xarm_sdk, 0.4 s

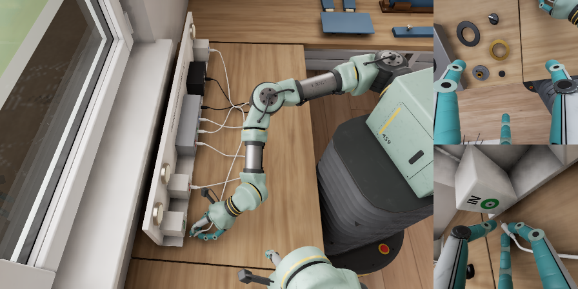R 707 -6 733, 75 7 -66, -65 -6 -76, 19, tips 0 -27 147, 12 6 148, -12 6 148. L 561 244 991, 0 0 -100, 0 -100 0, 142, tips 0 82 147, 71 -41 147, -71 -41 147. Base. Camera 684 254 1690, -11 -50 -86, -96 29 -4
right.set_servo_cartesian([707.0, -6.4, 733.2, -130.9, -0.2, -84.5])
right.set_gripper_position(116)
right.move_thumb(0.0, -26.7, 146.8)
right.move_index(11.6, 6.1, 148.5)
right.move_middle(-11.8, 6.1, 148.2)
left.set_servo_cartesian([561.1, 243.5, 990.8, 180.0, 0.1, 0.0])
left.set_gripper_position(850)
left.move_thumb(0.0, 82.0, 146.6)
left.move_index(71.1, -41.0, 146.5)
left.move_middle(-71.1, -41.1, 146.5)
base.move(0.0, 0.0, 0.0)

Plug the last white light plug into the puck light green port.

right.set_servo_cartesian([693.3, -5.7, 734.0, -131.1, -0.1, -100.1])
right.set_gripper_position(25)
right.move_thumb(0.0, -26.9, 146.6)
right.move_index(6.8, 4.8, 146.6)
right.move_middle(-7.1, 5.8, 146.6)
left.set_servo_cartesian([561.1, 243.7, 990.7, 180.0, 0.1, 0.0])
base.move(0.1, 0.1, 0.0)
